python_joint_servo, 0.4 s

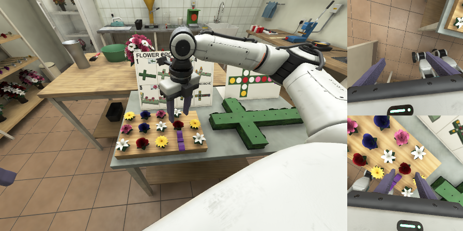R joints 92 47 -81 110 94 -99 54, 427 -197 88, 0 0 -100, 16 -99 0, 62. L joints 109 69 -82 119 -71 109 -126, 352 309 175, 0 0 -100, 0 -100 0, 128. Torso joints 358. Base. Head -26 46. Camera 142 -35 431, 62 -30 -72, -44 -90 0
right.servo_j([1.604, 0.814, -1.417, 1.916, 1.649, -1.730, 0.944])
right.gripper.move(0.062)
left.servo_j([1.902, 1.211, -1.430, 2.083, -1.234, 1.899, -2.205])
left.gripper.move(0.128)
torso.move(0.358)
base.move(0.000, 0.000, 0.000)
head.move(-0.452, 0.811)

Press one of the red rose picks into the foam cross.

right.servo_j([1.518, 0.821, -1.456, 1.932, 1.560, -1.655, 0.943])
head.move(-0.451, 0.811)
